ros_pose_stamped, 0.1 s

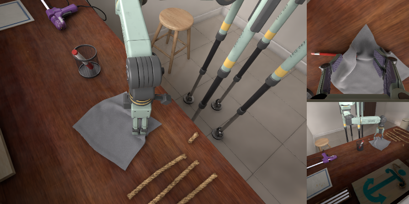R 449 515 771, 2 -6 -100, -24 97 -6, 82. Camera 409 791 1312, 0 -54 -84, -98 -16 10
pose: {position: {x: 0.4487, y: 0.5145, z: 0.7709}, orientation: {x: -0.120, y: 0.992, z: -0.030, w: 0.007}}
gripper: {position: 0.0824}

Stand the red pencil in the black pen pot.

pose: {position: {x: 0.4477, y: 0.5174, z: 0.7689}, orientation: {x: -0.117, y: 0.993, z: -0.034, w: 0.007}}
gripper: {position: 0.0762}
